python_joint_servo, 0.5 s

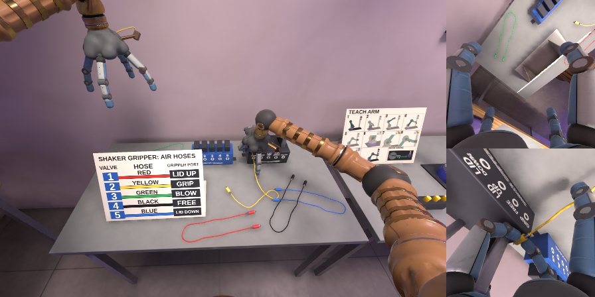R joints 42 66 -85 94 53 -80 -48, 813 -175 92, 35 6 -94, -16 99 0, 7, tips 0 -13 163, 126 0 172, 1 13 162, -127 0 172. L joints 46 106 -78 76 -77 105 -56, 765 336 477, 0 0 -100, 0 -100 0, 195, tips 0 110 179, 110 0 179, 0 -110 179, -110 0 179. Torso joints 335. Base. Camera 121 -2 783, 72 -3 -70, -4 -100 0
right.servo_j([0.726, 1.157, -1.491, 1.636, 0.920, -1.393, -0.845])
right.gripper.move(0.007)
right.move_thumb(0.000, -0.013, 0.163)
right.move_index(0.126, 0.000, 0.172)
right.move_middle(0.001, 0.013, 0.162)
right.move_ring(-0.127, 0.000, 0.172)
left.servo_j([0.804, 1.855, -1.362, 1.328, -1.338, 1.833, -0.986])
left.gripper.move(0.195)
left.move_thumb(0.000, 0.110, 0.179)
left.move_index(0.110, 0.000, 0.179)
left.move_middle(0.000, -0.110, 0.179)
left.move_ring(-0.110, 0.000, 0.179)
torso.move(0.335)
base.move(0.000, 0.000, 0.000)

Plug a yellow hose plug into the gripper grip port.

right.servo_j([0.728, 1.152, -1.494, 1.638, 0.916, -1.391, -0.843])
right.gripper.move(0.000)
right.move_thumb(0.000, -0.010, 0.161)
right.move_index(0.127, 0.000, 0.172)
right.move_middle(0.000, 0.010, 0.160)
left.servo_j([0.803, 1.855, -1.362, 1.326, -1.339, 1.833, -0.987])
